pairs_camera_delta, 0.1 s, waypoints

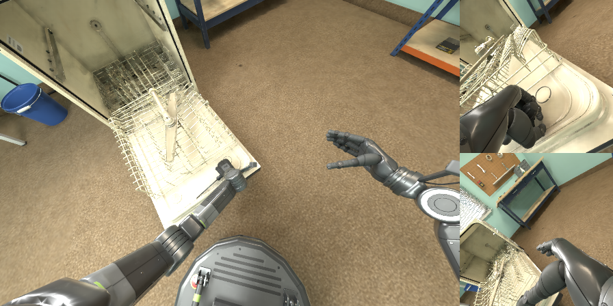R 293 -12 439, -90 -12 42, 33 -81 49, 96, tips 15 -12 123, 21 106 124, 4 106 125, -13 107 122, -28 104 102. L -7 91 822, 7 36 93, 56 76 -33, 0, tips 15 -22 122, 21 -41 117, 6 -26 98, -11 -42 112, -29 -61 109. Camera 800, -11 -41 -91

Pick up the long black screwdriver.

R: position x=+0 y=+0 z=+0 rotation rx=-0.3 ry=+0.5 rz=-0.1 thumb thumb_x=+0 thumb_y=+0 thumb_z=+0 index index_x=+0 index_y=+0 index_z=+0 middle middle_x=+0 middle_y=+0 middle_z=+0 ring ring_x=+0 ring_y=+0 ring_z=+0 little little_x=+0 little_y=+0 little_z=+0 | L: position x=+0 y=-1 z=-1 rotation rx=+0.2 ry=-0.3 rz=+0.1 grip=+1 thumb thumb_x=-4 thumb_y=+9 thumb_z=+1 index index_x=+0 index_y=+0 index_z=+0 middle middle_x=+1 middle_y=+5 middle_z=-9 ring ring_x=+0 ring_y=+0 ring_z=+0 little little_x=+0 little_y=+1 little_z=+0
